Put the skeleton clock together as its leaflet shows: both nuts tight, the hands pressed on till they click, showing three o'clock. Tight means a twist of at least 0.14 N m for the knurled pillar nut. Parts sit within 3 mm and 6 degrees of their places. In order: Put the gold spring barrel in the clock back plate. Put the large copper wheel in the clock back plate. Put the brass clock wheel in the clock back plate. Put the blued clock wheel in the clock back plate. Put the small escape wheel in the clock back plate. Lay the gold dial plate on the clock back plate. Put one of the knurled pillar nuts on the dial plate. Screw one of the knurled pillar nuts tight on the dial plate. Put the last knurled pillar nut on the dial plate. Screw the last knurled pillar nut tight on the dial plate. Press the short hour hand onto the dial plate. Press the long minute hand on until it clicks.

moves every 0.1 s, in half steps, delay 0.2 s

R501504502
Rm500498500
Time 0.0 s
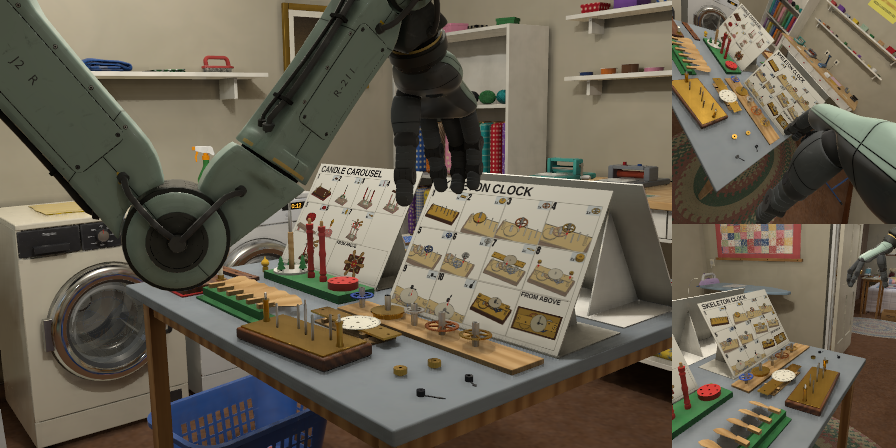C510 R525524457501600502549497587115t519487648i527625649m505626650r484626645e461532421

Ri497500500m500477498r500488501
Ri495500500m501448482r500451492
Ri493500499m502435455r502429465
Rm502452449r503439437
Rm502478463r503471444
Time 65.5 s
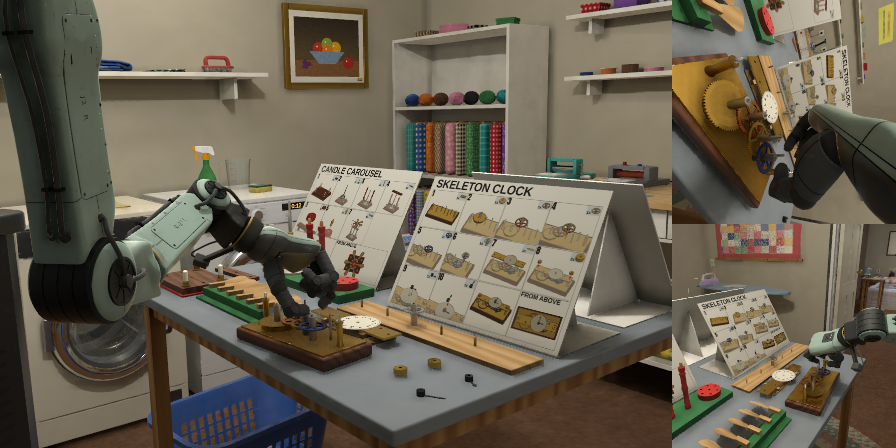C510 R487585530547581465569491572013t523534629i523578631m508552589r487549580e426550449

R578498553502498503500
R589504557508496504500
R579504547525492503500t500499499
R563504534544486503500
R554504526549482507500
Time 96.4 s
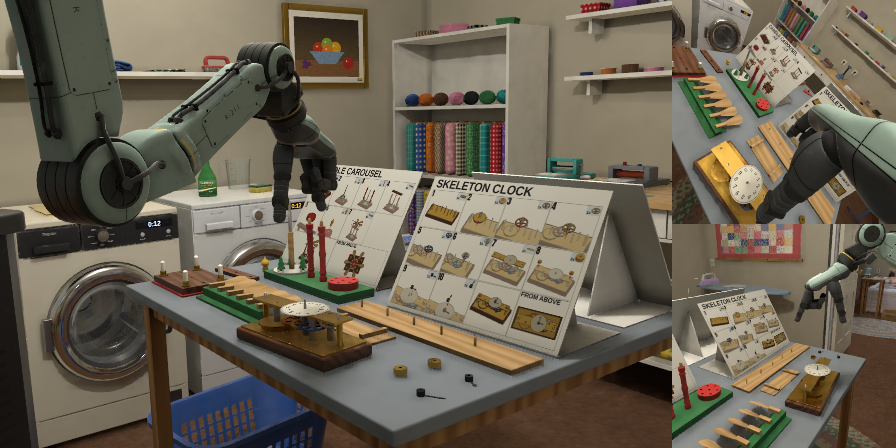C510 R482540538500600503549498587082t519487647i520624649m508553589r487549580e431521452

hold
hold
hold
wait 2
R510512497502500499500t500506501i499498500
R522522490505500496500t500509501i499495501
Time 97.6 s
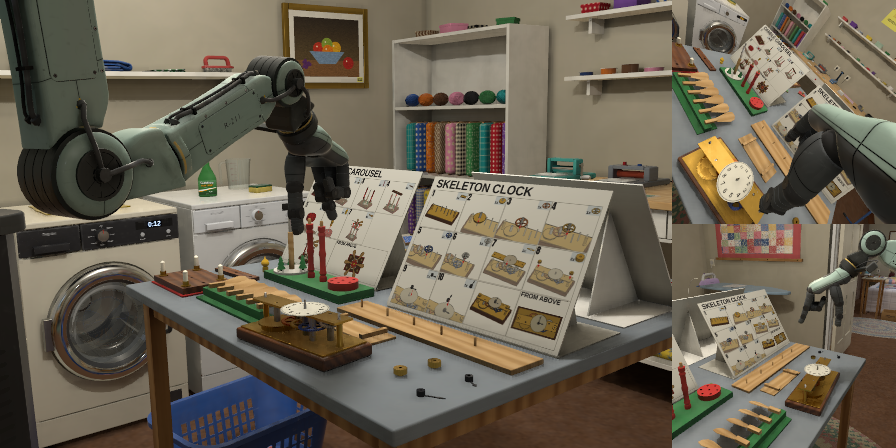C510 R489546534505599509548489587065t519499649i519612652m508553589r487549580e427518446

R570572459513498482500t500510491i500494499
R570570459507498484500t502511484i500491496
R571568461501500489500t502510482i500490490
R572566465493500498500i501490486
R571568467488498504500t501506495i502491485
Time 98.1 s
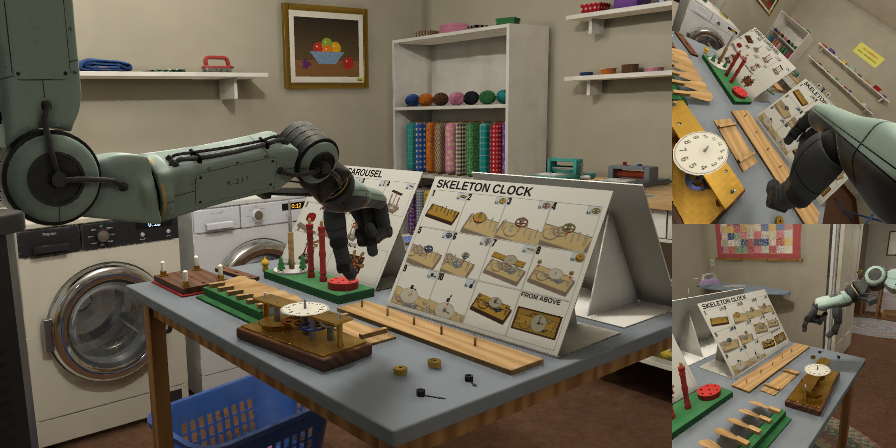C510 R508564523519595524542470586042t520517641i519603649m508553589r487549580e422518441

R572568468482498509500t501506499i503491490
R573568470478498515500i502490495
R568568473479498519500t500501499i501497498
R557568478482498519500t500503500i500497500
R540560486486500514500t500499500i500497500
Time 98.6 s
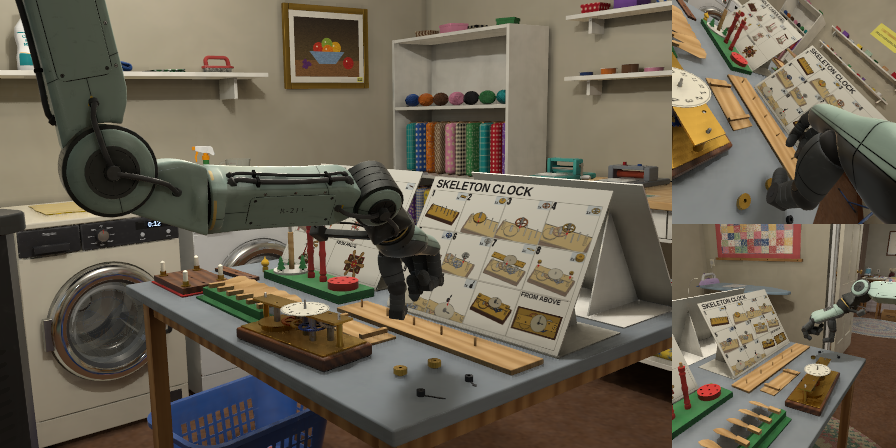C510 R527582512513598513541483589023t522527629i522586631m508553589r487549580e439517449

R526548494491500507500t500502500
R514536499495500504500t500500499i500499499
R506524501t500505498i500496498m500500498r500500498
R503516500t500501500i500499500m500500501r500499500
Rt500501500i500498500m499500500
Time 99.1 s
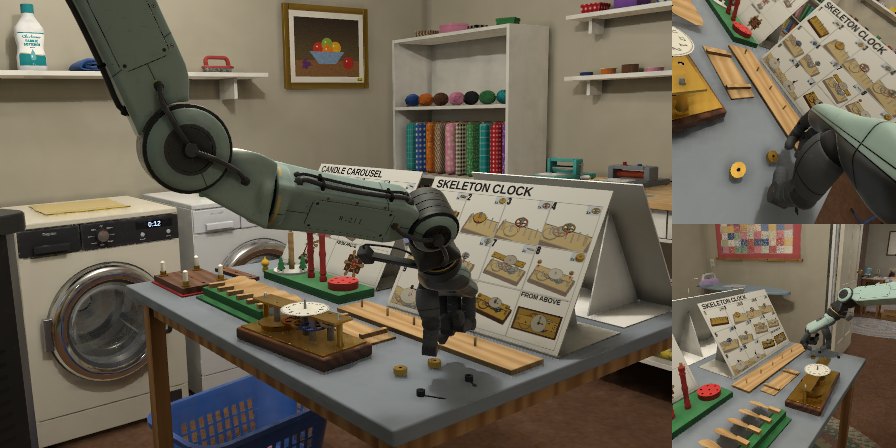C510 R536596508500600503542498591019t522529629i523582630m508553589r487549580e457512455

R502506503t500500501i500502501m500500501r500500501
hold
hold
hold
hold
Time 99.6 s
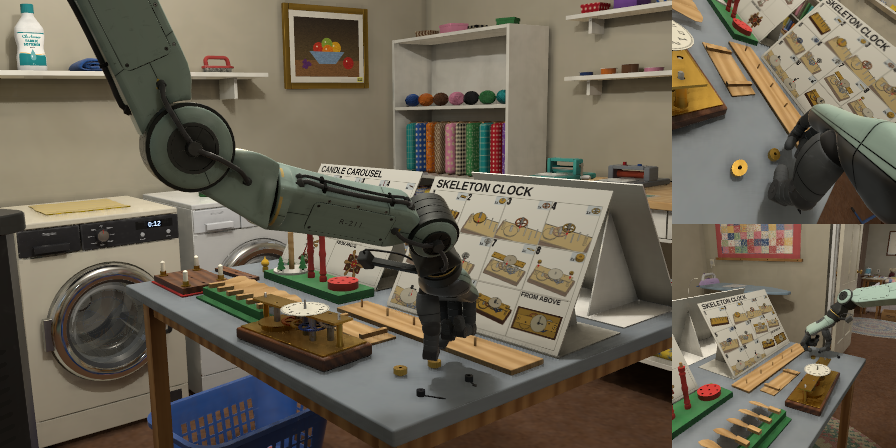C510 R536597508500600502542498591017t522531629i523581630m508553589r487548580e457512456

R504506502
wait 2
R502506503
hold
R502510509
R499522518
R499530521
R501532514
R502528509
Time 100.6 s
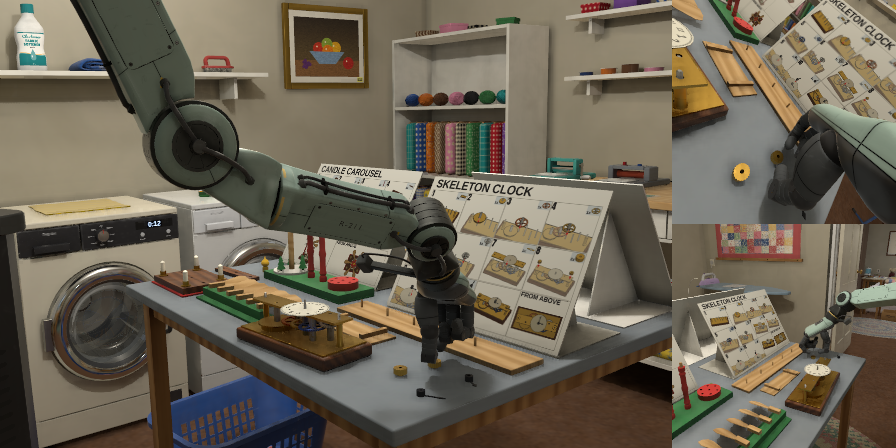C510 R536600510500600502542498591017t522531629i523582630m508553589r487549580e458512457

R501524504
R504516502
hold
hold
Rt500501500i500499500
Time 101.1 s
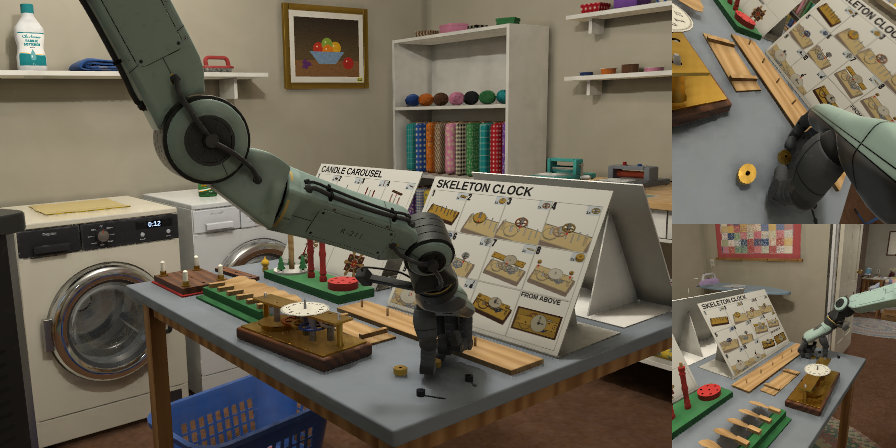C510 R536604511500600502542498591017t522531629i523582630m508553589r487549580e461510458

R502508503t500505500i500495500
hold
Ri500495500
Ri501495500
Rt500501500i501495500
Rt500502500i500500501
Rt500500499i500499499
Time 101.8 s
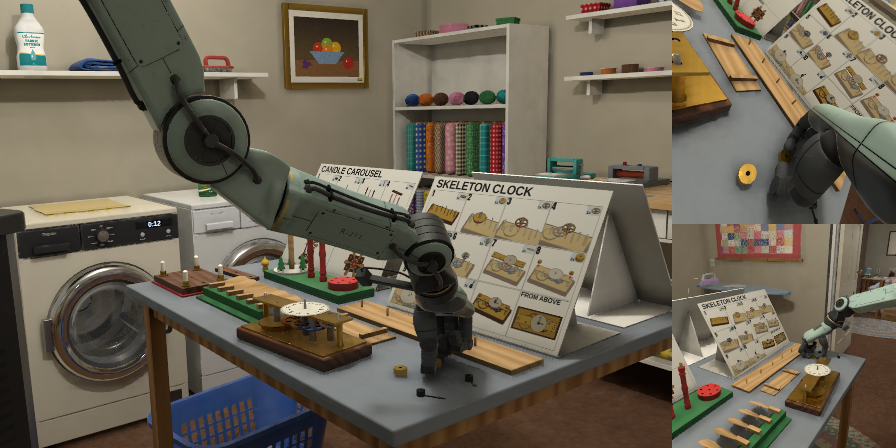C510 R536604511500600502542498591009t522536629i524576630m508553589r487549580e461510458

Rt500502498i500497498m500500497r500500497
Rt501504497i501494497m500500496r500500496
Ri501495498
Rt501506498i501494498m500500496r500500497
Rm500500496r500500497
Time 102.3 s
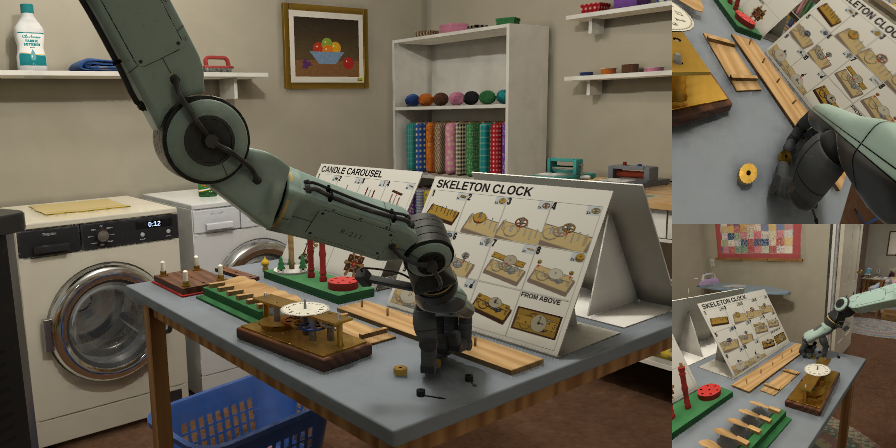C510 R536605511500600502542498591007t522537628i524573630m508553587r487549577e461510458

Rt500505499m500500496r500500497
Rm500500496r500500497
Rm500500496r500501497
hold
Rt501506498m500500497r500501497
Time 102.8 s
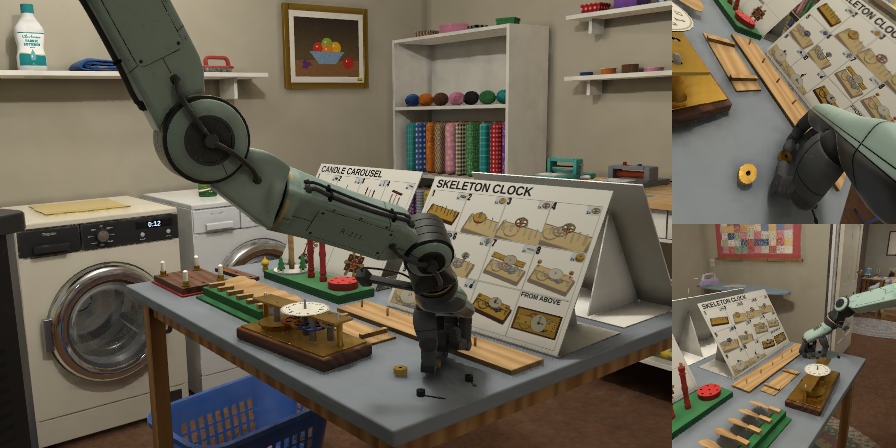C510 R536604511500600502542498591007t522537628i524573630m508553581r487549573e461510458

hold
R502502503m500501498r500501498
R502496503
R502492503r500502499
R504490505
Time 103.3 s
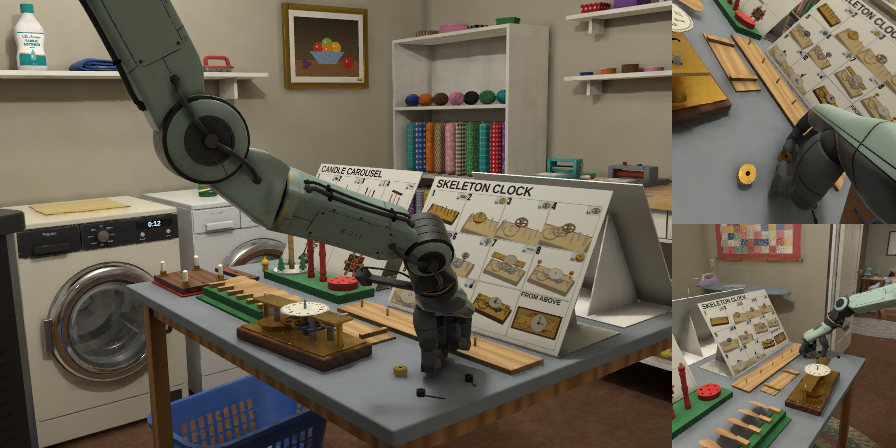C510 R536604511501600502542498591007t522537628i524573630m508553577r487550569e461511458

R504486502
R504482502
R502488503
hold
hold
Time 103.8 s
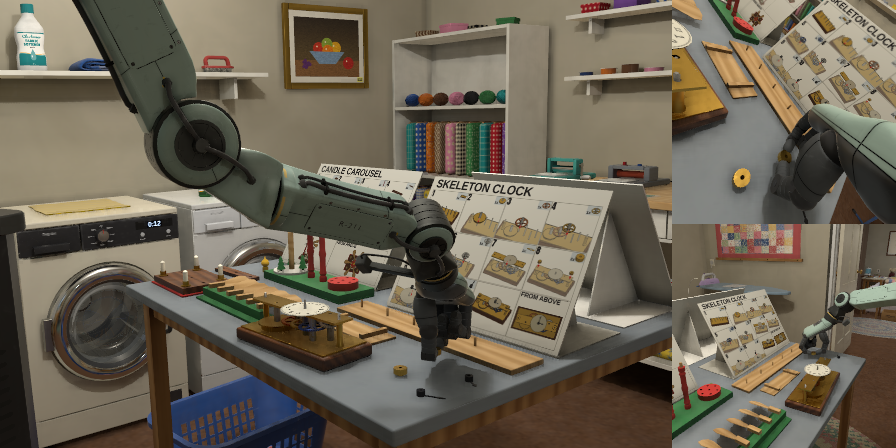C510 R536599511501600502542498591007t522537628i524573630m508554576r487552568e458512457

hold
R504506502
hold
R502498503500498500500
R501484504500494500500
R490474510500488500500
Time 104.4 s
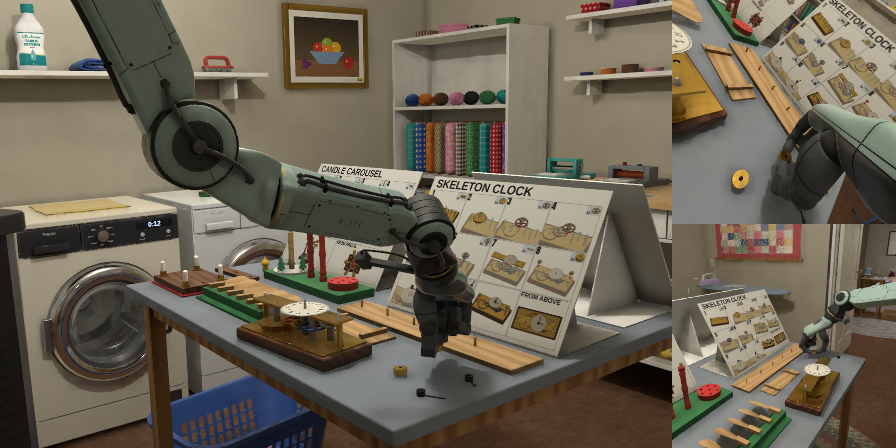C510 R536598511500600502542498591007t522537628i524573630m508554576r487552568e458512457

R471470521498480501500
R451472534498468501500
R432474547500454500500
R420478554501444502500
R421484555500442503500
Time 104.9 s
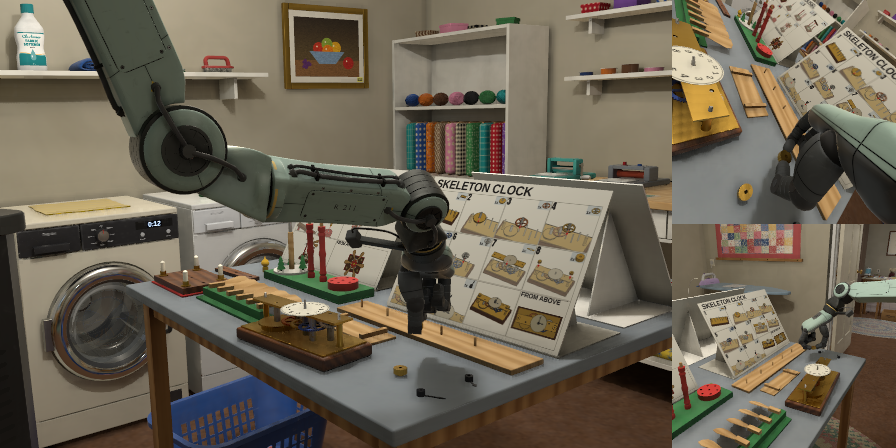C510 R528589517501600502521498598007t522537628i524573630m508554576r487552568e454513457

R426488554500440503500
R429488552500440503500
R432488549500440503500
R433490548500440503500
R432488549500440503500
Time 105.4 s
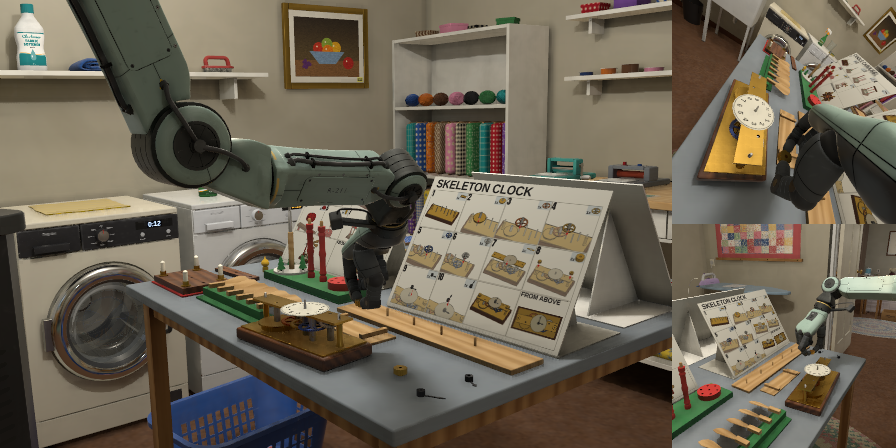C510 R508583531500600501465499594007t522537628i524573630m508554576r487552568e454512463

R432486549500440503500
R430486551500440503500
R427488553500440503500
R424490556500440503500
R421494558500442503500
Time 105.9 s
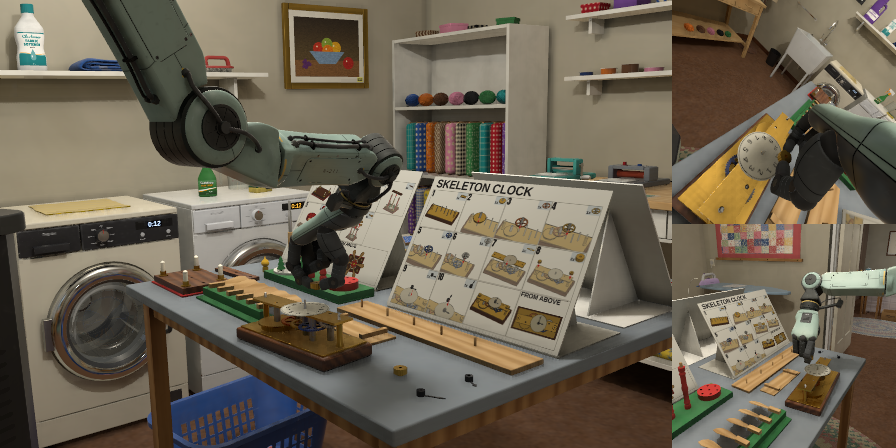C510 R489578545499600500420499559007t522537628i524573630m508554576r487552568e457507475

R425502557500448503500
R436512551500458503500
R454522542500470503500
R478532527501482502500
R498532517501492502500
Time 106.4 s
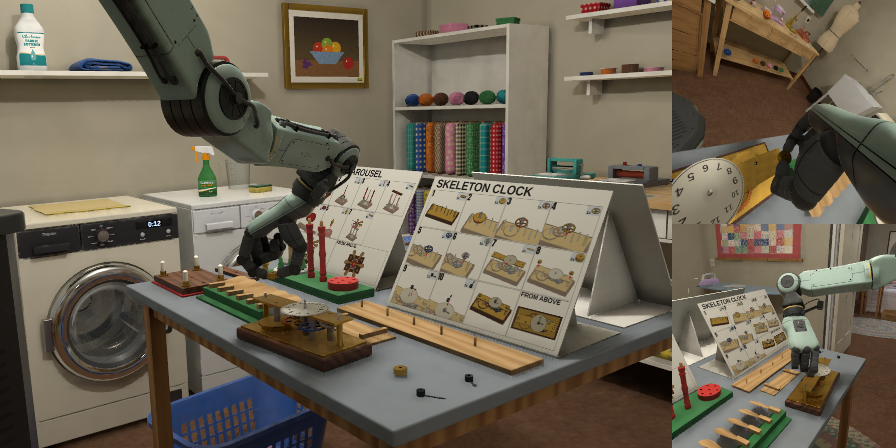C510 R470577560498600499401499515007t522537628i524573630m508554576r487552568e457499494

R504526512
R503520510
R503514510500500500500
hold
hold
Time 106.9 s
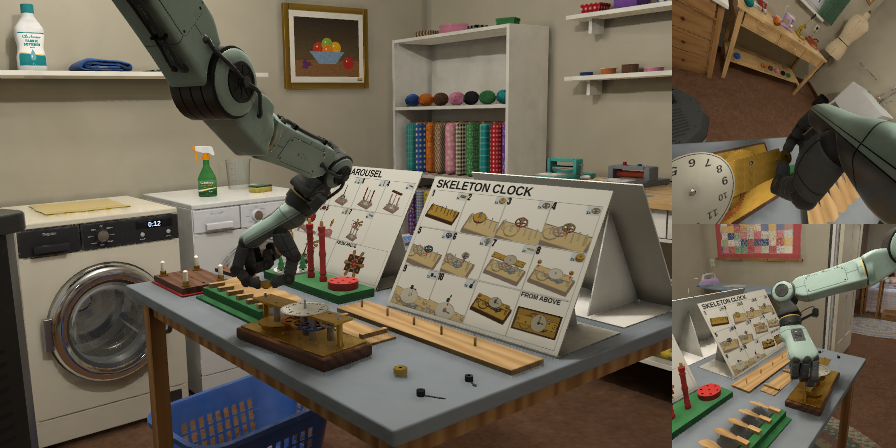C510 R468582562498600500400498509007t522537628i524573630m508554576r487552568e459493501

Rt502505499
R505512509
R505514509
R503516510
R503516510
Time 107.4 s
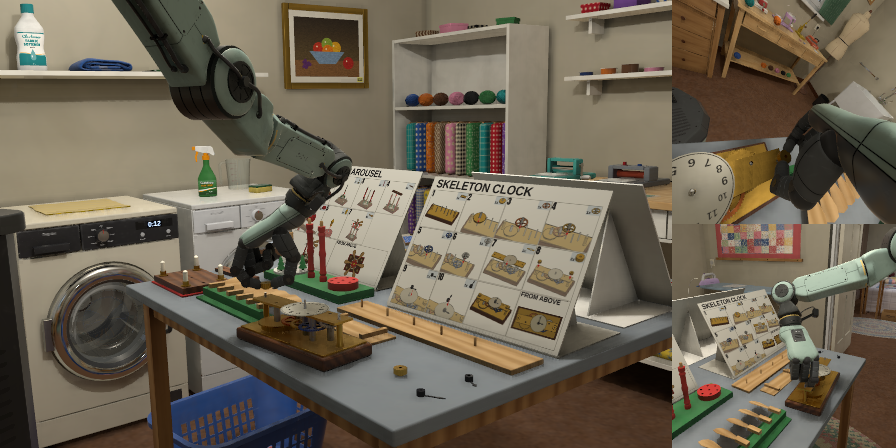C510 R468582562498600500400498509007t523537629i524573630m508554576r487552568e459493501

R505516509
R505518509
R506518511
R506518511
R506518511
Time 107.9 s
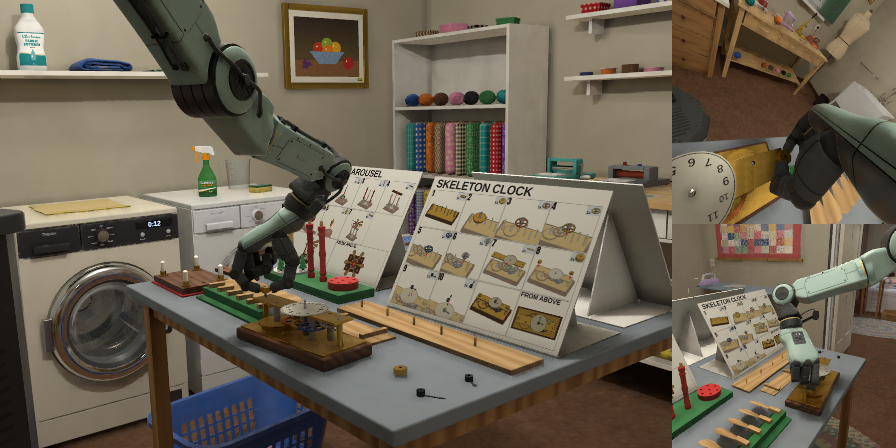C510 R467584562498600500400498509007t523537629i524573630m508554576r487552568e459492502

hold
R505514509
R505514509
hold
R506510511500508500500t501507497i501493497
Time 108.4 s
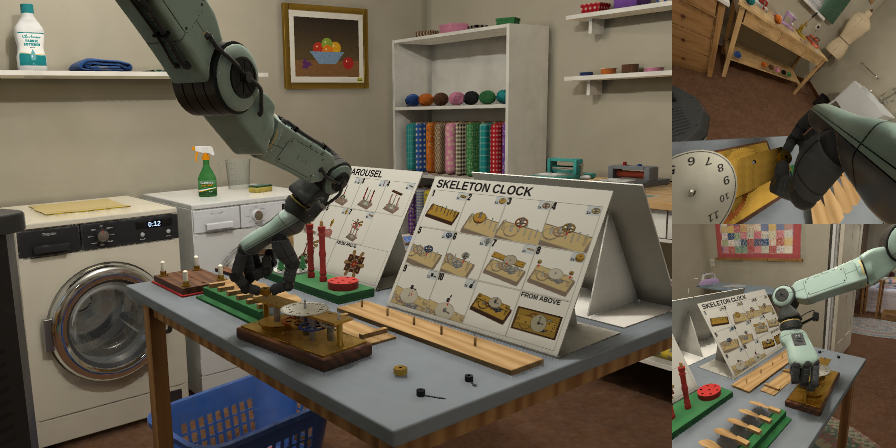C510 R467585562498600500400498509007t523537629i524573630m508554576r487552568e459492503

R506506511500522500500
R505504506498538501500t500508497i501492497
R504504505500558500500
R504506505501572502500
R504506502501576502500
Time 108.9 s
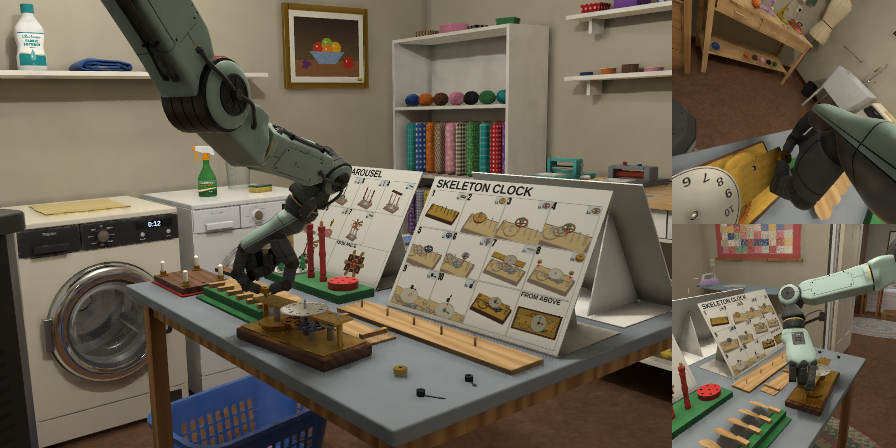C510 R467584561498600499405498531007t523537628i524572630m508554576r487552568e457497496

R504508502502578499500
R504508502502578499500
R504506502502570499500
R504506502502564499500
R502506503502562499500
